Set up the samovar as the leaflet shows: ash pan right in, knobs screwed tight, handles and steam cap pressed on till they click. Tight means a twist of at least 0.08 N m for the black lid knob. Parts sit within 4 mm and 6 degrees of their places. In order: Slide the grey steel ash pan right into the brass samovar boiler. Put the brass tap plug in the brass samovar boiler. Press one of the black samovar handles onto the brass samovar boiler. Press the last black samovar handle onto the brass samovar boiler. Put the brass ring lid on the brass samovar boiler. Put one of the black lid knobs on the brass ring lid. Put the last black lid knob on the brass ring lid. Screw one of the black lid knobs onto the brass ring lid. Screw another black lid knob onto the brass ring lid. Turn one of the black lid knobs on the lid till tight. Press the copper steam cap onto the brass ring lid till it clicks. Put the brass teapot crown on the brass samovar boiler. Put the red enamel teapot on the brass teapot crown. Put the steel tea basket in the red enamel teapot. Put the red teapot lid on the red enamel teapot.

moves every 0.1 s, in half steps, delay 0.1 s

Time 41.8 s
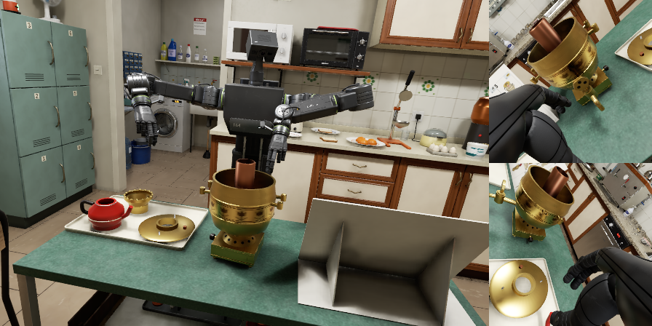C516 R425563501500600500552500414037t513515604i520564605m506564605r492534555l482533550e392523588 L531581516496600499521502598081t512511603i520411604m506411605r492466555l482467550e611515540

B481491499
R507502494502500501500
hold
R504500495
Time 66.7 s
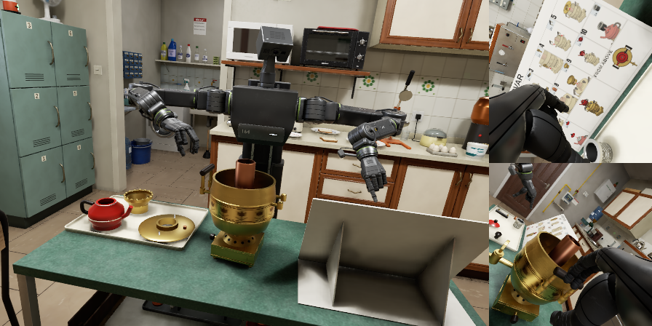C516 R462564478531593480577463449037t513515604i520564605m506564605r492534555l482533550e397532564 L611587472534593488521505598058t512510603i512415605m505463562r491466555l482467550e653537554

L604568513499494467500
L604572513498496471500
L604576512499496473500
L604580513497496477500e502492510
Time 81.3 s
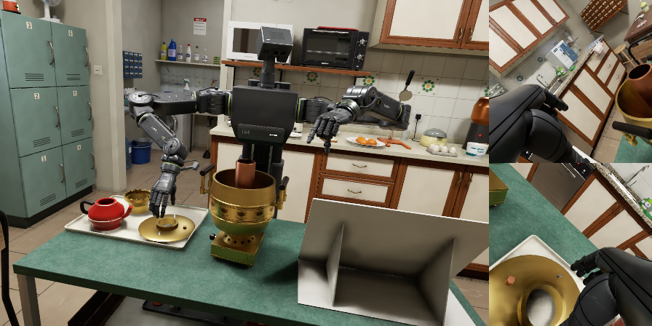C516 R446615479500600500482500402081t513489603i518589604m504589605r489584603l476584588e401541553 L553543445472593476570537562060t512510603i512412604m505463562r492466555l482467550e636528518

R500520500
R500536500498498499500
R501548503e509518484
R501552503
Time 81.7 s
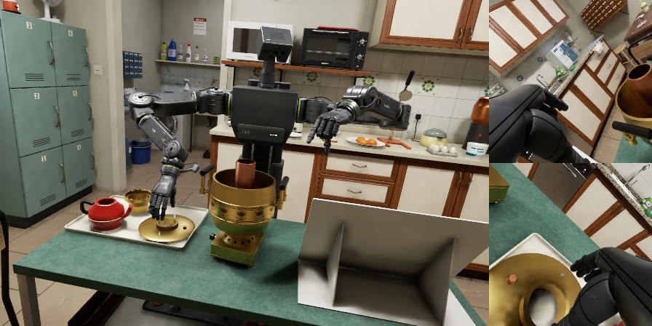C516 R446618478500600500482500402081t513490603i518588604m504588605r489589602l477586587e402543552 L553543445472593476570537562060t512510603i512412604m505463562r492466555l482467550e636528518

R501548503
R501536503t500506501i500492501m500495500r500495500l500496502
R501522503t500512501m500489500r500489500l500491504
R499508502t500512501m500489500r500489500l500496502
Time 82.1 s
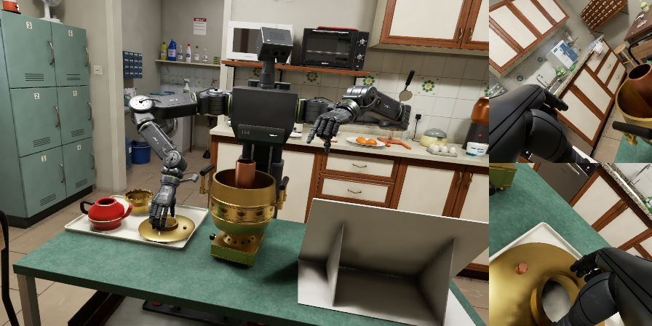C516 R446626479501600500483500401081t513491604i518586605m504587605r489588602l477585587e403546550 L553543445472593476570537562060t512510603i512412604m505463562r492466555l482467550e636528518

R499502502i500496500m500496500r500496500l500496502
Rt500495499i500496500r500497500
R500500500t499500500i500497500m500498500r500497500l500498501
R500494500t500517502i499491501m500494500
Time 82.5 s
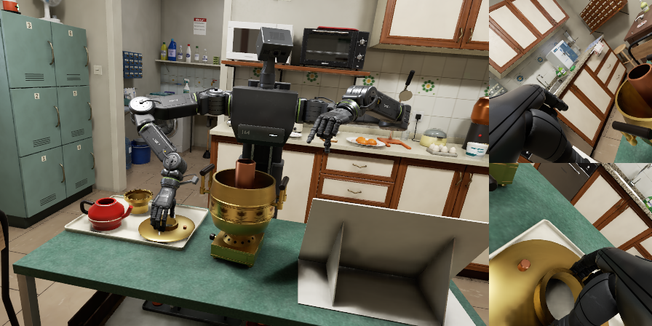C516 R446628479501600499483499402068t513499605i518579605m504579605r489578602l477577591e403547550 L553543445472593476570537562060t512510603i512412604m505463562r492466555l482467550e636528518

R499482502t501535501i499483501m500490500
R499468502t502538498i499481500m500490499 L500498504
R499454502i500478499m500487498r500498500l500499500
R501450503t502533497i500477499m500486498
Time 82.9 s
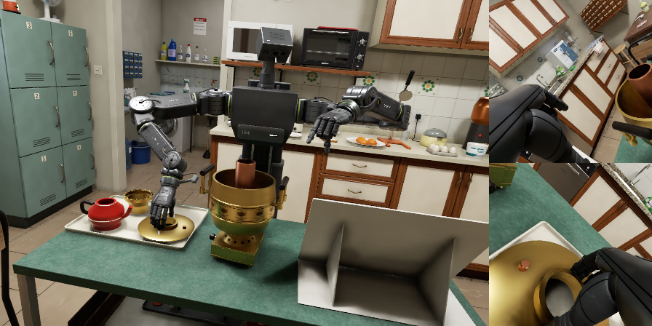C516 R445626478501600499483500402064t512502606i518579606m503579606r489575602l477576591e403546551 L553543445472593476570537562060t512510603i512412604m505463562r492466555l482467550e636528518

R501452503
R501466503t501533497i499477499
R501480503
hold
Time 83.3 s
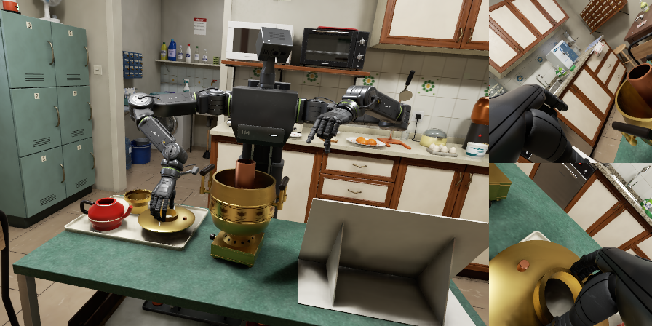C516 R445618479501600499483499402064t512502606i519578606m503578605r489573602l477575591e402543553 L553543445472593476570537562060t512510603i512412604m505463562r492466555l482467550e636528518

hold
hold
R502484501
R502470501e501484498
R505442504499494502500
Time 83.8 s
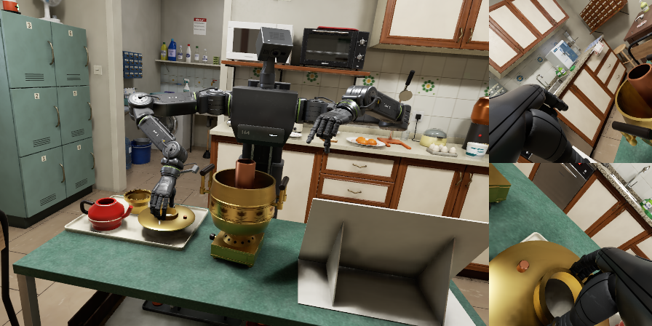C516 R446617479501600500483500402064t512502606i519578606m503578605r489573602l477575591e401543553 L553543445472593476570537562060t512510603i512412604m505463562r492466555l482467550e636528518

R508420512499488502500
R511400529500478500500
R515388544501470498500
R517386551501464498500
